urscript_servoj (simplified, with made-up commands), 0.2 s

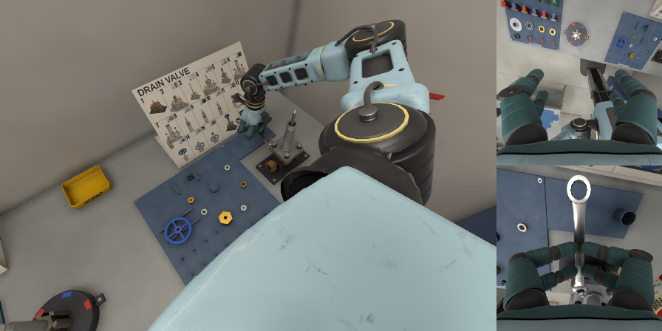R joints 60 77 -93 84 -94 57 -78, 406 -489 97, 0 0 -100, -7 -100 0, 3, tips 19 -9 109, 19 10 109, -19 10 109, -19 -10 109. L joints 157 42 -121 86 -44 112 -50, 394 240 640, 0 0 -100, 0 -100 0, 100, tips 19 58 131, 19 -58 131, -19 -58 131, -19 58 131. Torso joints 900. Base. Head -52 58. Camera 96 -55 728, 32 -42 -85, -79 -61 0
right: servoj([1.0401, 1.3410, -1.6153, 1.4603, -1.6396, 0.9968, -1.3628])
right: rq_move(248)
right: set_thumb([0.019, -0.009, 0.109])
right: set_index([0.019, 0.010, 0.109])
right: set_middle([-0.019, 0.010, 0.109])
right: set_ring([-0.019, -0.010, 0.109])
left: servoj([2.7464, 0.7311, -2.1079, 1.5039, -0.7720, 1.9584, -0.8738])
left: rq_move(27)
left: set_thumb([0.019, 0.058, 0.131])
left: set_index([0.019, -0.058, 0.131])
left: set_middle([-0.019, -0.058, 0.131])
left: set_ring([-0.019, 0.058, 0.131])
set_torso([0.900])
set_base([0.000, 0.000, 0.0000])
set_head([-0.9103, 1.0098])

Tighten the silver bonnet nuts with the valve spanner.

right: servoj([1.0353, 1.3573, -1.6170, 1.4794, -1.6428, 0.9911, -1.3612])
right: rq_move(254)
right: set_thumb([0.019, -0.004, 0.105])
right: set_index([0.019, 0.002, 0.103])
right: set_middle([-0.019, 0.001, 0.103])
right: set_ring([-0.019, 0.000, 0.101])
left: rq_move(28)
set_base([0.000, 0.000, -0.0001])
